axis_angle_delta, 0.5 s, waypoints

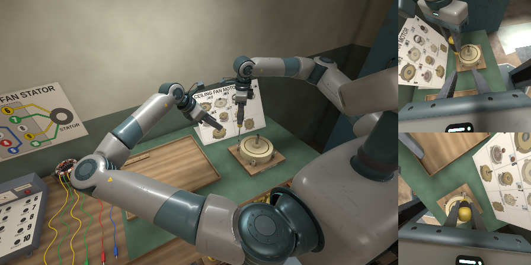R 580 -74 223, 1 0 -100, 77 -64 1, 29. L 549 76 277, 0 -65 -76, -100 1 0, 46. Base. Camera -31 391 775, 72 -29 -63, -43 -90 -8

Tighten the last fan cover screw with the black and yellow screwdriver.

right position: 0.0 0.1 -2.6; rotation: 0.02 -0.01 -1.00 28.8; gripper: 0.0
base: 0.0 0.0 0.0
